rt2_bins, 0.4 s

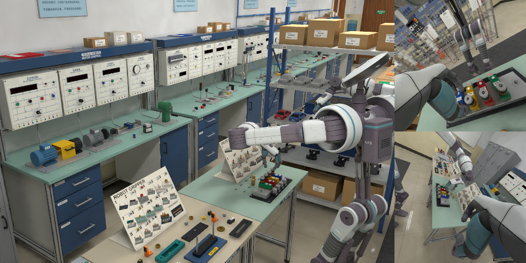R 597 -401 383, 0 0 -100, 17 99 0, 22, tips 24 29 133, 25 88 135, 9 54 92. L 540 103 135, 0 0 -100, 84 54 0, 39, tips 21 -29 153, 34 -88 155, 9 -88 155. Base. Camera -1104 1653 1169, 81 -49 -34, -52 -86 0

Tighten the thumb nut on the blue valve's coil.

0 128 128 128 128 128 128 208 128 128 128 128 128 128 128 128 128 134 114 128 129 129 180 171 128 128 128 128 128 128 128 128 128 128 128 128
